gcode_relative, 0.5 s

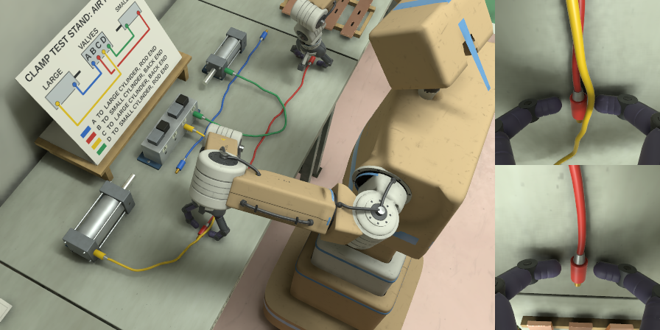R 372 -342 1, 1 -34 -94, 100 2 0, 30, tips 0 -24 130, 0 23 130. L 388 322 0, 2 34 -94, -100 7 0, 30, tips 0 24 130, 0 -23 130. Base. Camera 46 759 1254, 23 -46 -86, -89 -46 1

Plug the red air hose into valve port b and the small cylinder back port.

T1 G91 G1 X0.0 Y0.3 Z-0.7 A0.0 B0.0 C0.0 S19.5
T1 M100 (thumb) 0.0 6.1 -0.3
T1 M100 (index) 0.0 -5.7 0.2
T2 G91 G1 X-0.1 Y1.0 Z0.0 A0.0 B0.0 C0.0 S19.1
T2 M100 (thumb) 0.0 -5.3 -0.1
T2 M100 (index) 0.0 5.5 -0.1
